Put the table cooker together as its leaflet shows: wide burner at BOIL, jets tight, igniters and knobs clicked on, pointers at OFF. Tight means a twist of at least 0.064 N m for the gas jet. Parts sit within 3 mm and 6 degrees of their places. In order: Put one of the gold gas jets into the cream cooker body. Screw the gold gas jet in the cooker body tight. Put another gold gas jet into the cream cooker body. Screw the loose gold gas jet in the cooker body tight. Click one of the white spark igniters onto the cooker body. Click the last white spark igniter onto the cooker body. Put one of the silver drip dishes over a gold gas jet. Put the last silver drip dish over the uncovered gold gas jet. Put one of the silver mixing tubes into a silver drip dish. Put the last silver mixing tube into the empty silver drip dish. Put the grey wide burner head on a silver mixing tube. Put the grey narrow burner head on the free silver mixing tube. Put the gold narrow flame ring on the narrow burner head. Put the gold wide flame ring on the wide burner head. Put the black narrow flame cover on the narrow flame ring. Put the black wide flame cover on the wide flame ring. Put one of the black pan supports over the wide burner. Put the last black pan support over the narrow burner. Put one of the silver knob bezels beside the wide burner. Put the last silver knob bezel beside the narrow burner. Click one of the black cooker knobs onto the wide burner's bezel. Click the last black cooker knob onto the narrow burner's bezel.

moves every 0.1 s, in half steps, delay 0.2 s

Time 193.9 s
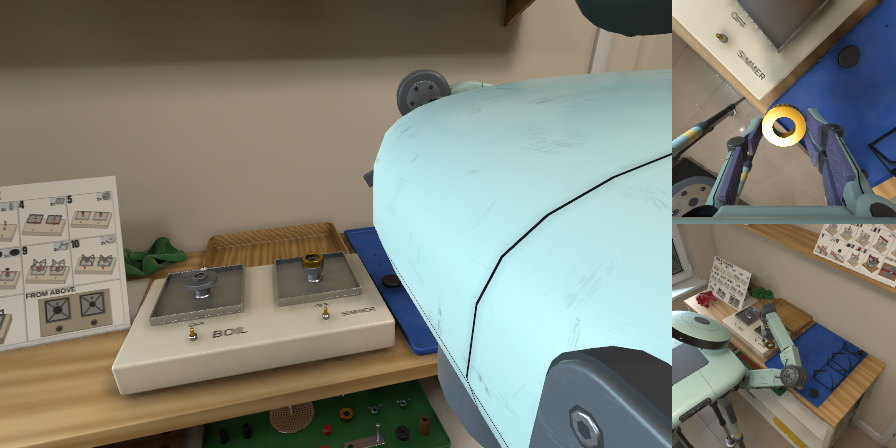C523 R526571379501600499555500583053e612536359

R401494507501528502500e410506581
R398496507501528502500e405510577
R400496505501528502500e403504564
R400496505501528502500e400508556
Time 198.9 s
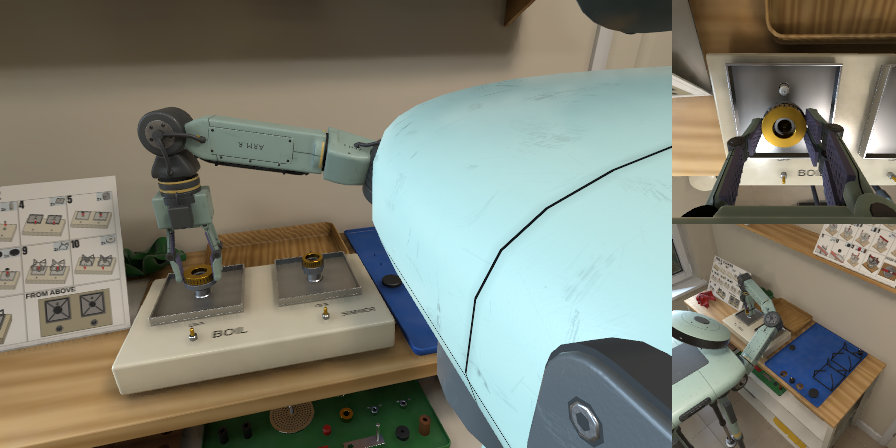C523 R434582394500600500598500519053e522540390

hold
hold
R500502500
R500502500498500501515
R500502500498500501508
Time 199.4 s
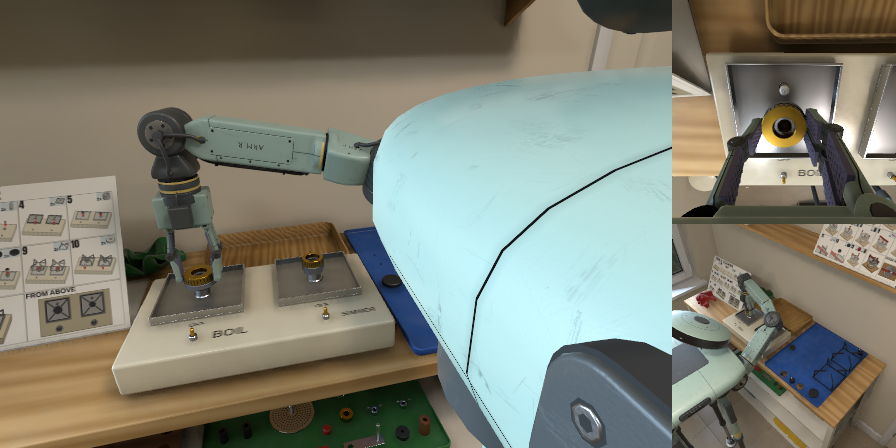C523 R434582394500600500598500519052e522540390

hold
hold
R500496500
R500486500
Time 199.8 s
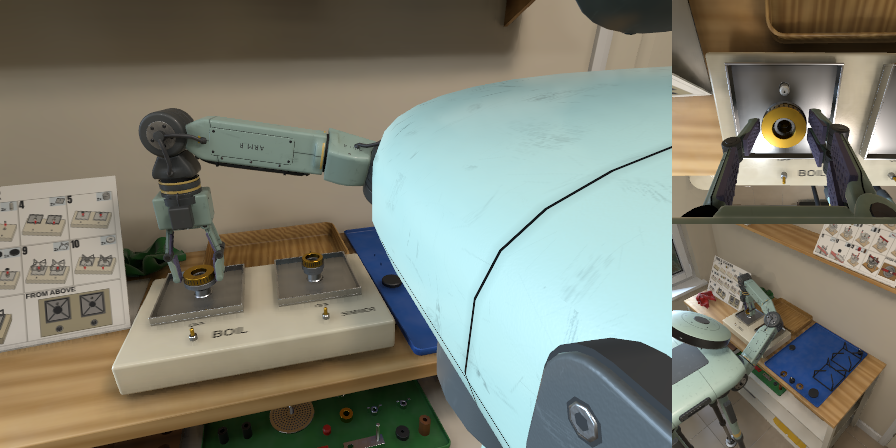C523 R434582394500600500598500519061e522540390

R503472501500500500490
R511456502502498499500
R524448508502494499500
R555464516500486500500
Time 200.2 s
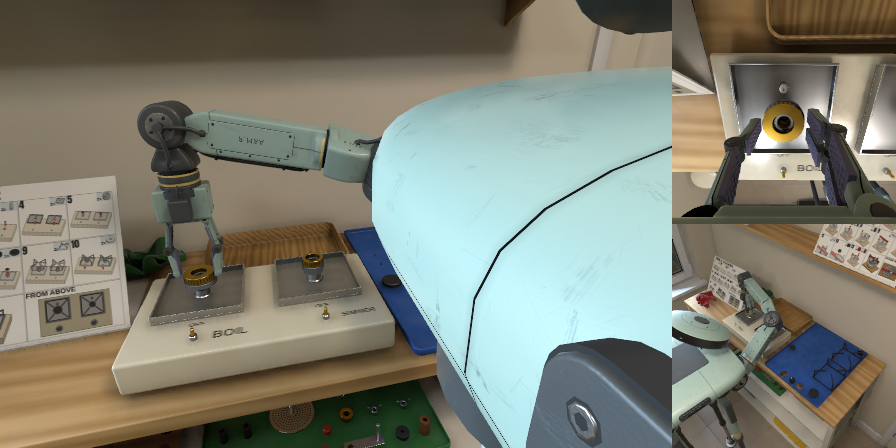C523 R434578394500600500598500519054e522539389

R583488523498480501500
R598500527500476500500
R600502529500474500500
R602502530499474498500
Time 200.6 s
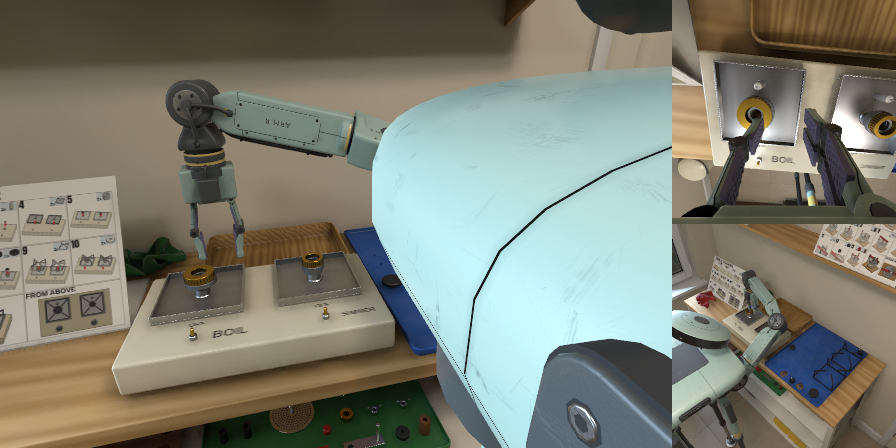C523 R448572398499600500596501529051e532536390

R603504531499476498500
R602504530499476498500e588524505
R602502530499474498500
R601504531499474498500
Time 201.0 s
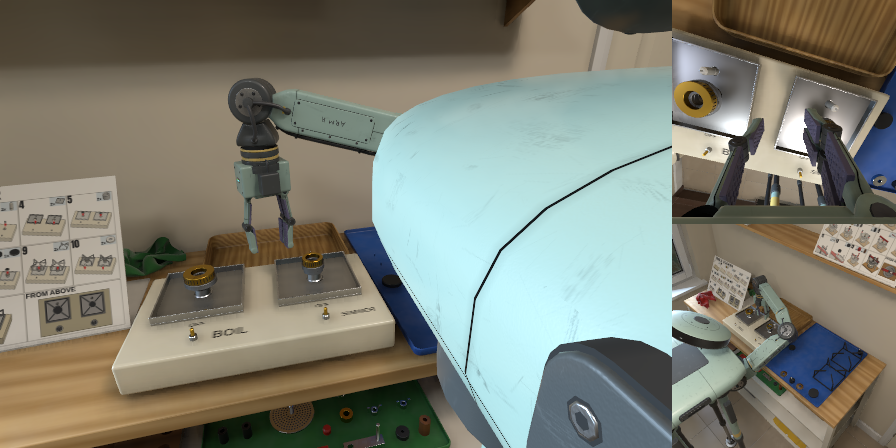C523 R469572404499600500589500546051e552538393

R600502529499474498500
R601502528499474498500e586500473
R602502530499474498500e585496469
R602502530501476497500e581506469
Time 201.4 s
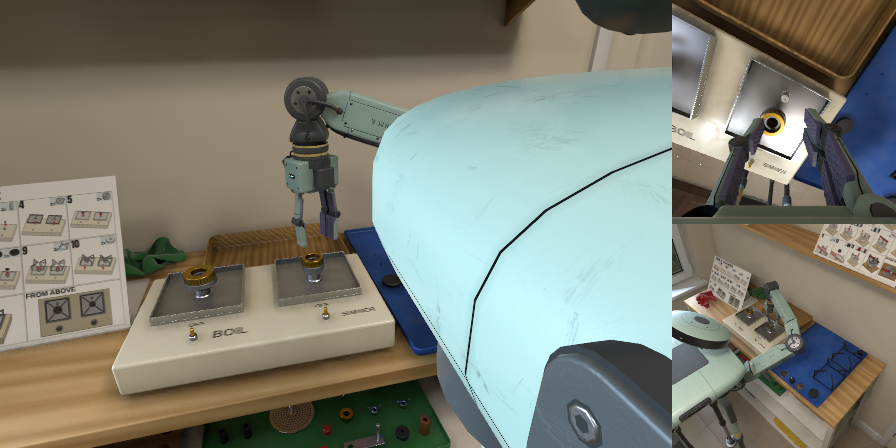C523 R490573410499600500578501562051e571543392

R598506527500476500500e575500464
R593524526500478500500e573508462
R587540521499480498500e570508460
R573560515499484498500e560514464
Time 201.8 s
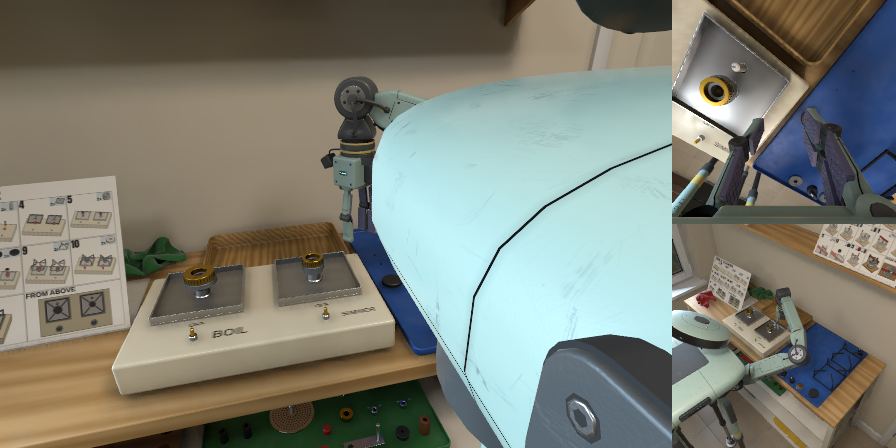C523 R511574416499600500566500576051e588544385

R565572514502486499500e556526469
R540576509
R515572504500498500500
R501556502
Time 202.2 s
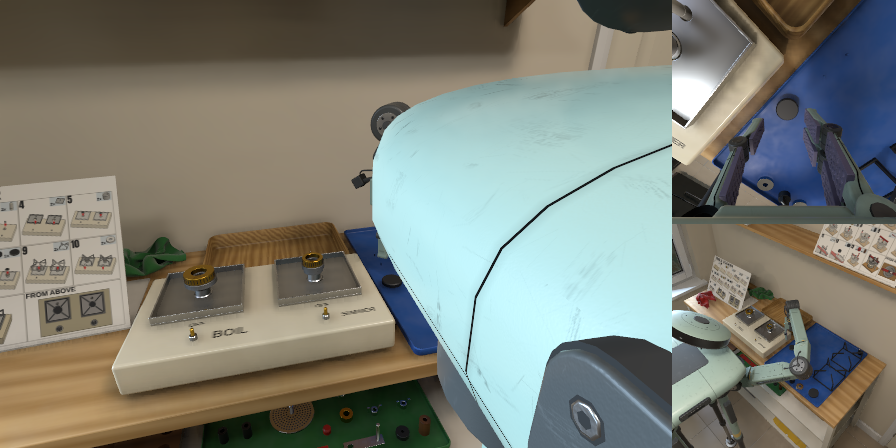C523 R526587419500600500556500583051e602547377

R499538498
R500518500
R500506500
hold
